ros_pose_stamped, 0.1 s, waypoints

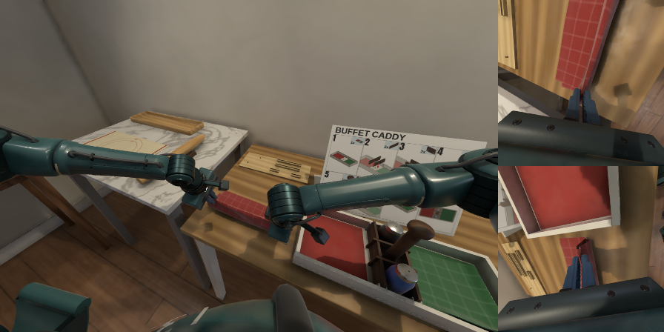R 411 -27 69, 40 -9 -91, -89 20 -41, 5. L 464 215 68, 40 -9 -91, -89 20 -41, 7. Base. Camera 114 17 505, 78 16 -61, 20 -98 0
right_pose: {position: {x: 0.4106, y: -0.0268, z: 0.0694}, orientation: {x: -0.613, y: 0.762, z: -0.163, w: 0.133}}
right_gripper: {position: 0.0047}
left_pose: {position: {x: 0.4644, y: 0.2153, z: 0.0685}, orientation: {x: -0.611, y: 0.764, z: -0.163, w: 0.131}}
left_gripper: {position: 0.0066}
base: {forward: 0.0000, left: 0.0000, turn_left: 0.000}

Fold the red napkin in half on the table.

right_pose: {position: {x: 0.3792, y: -0.0229, z: 0.0394}, orientation: {x: -0.611, y: 0.759, z: -0.176, w: 0.141}}
right_gripper: {position: 0.0000}
left_pose: {position: {x: 0.4330, y: 0.2192, z: 0.0485}, orientation: {x: -0.603, y: 0.754, z: -0.206, w: 0.162}}
left_gripper: {position: 0.0071}
base: {forward: -0.0001, left: -0.0005, turn_left: 0.000}
